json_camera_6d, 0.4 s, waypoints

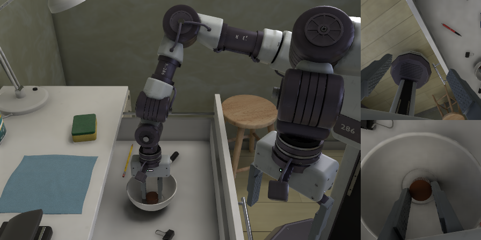R -85 234 1087, 0 90 44, -100 0 1, 36. L 168 159 591, 0 82 57, -70 -40 59, 104. Camera 830, 0 -82 -57
{"right": {"position": [-0.085, 0.234, 1.087], "rotation": [-0.007, 0.443, -0.897, -1.000, -0.001, 0.008], "gripper": 0.036}, "left": {"position": [0.168, 0.159, 0.591], "rotation": [-0.711, 0.401, -0.578, -0.704, -0.399, 0.588], "gripper": 0.104}}

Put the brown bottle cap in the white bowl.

{"right": {"position": [-0.085, 0.234, 1.087], "rotation": [-0.007, 0.443, -0.897, -1.000, -0.001, 0.008], "gripper": 0.049}, "left": {"position": [0.168, 0.159, 0.591], "rotation": [-0.711, 0.400, -0.579, -0.704, -0.401, 0.587], "gripper": 0.104}}
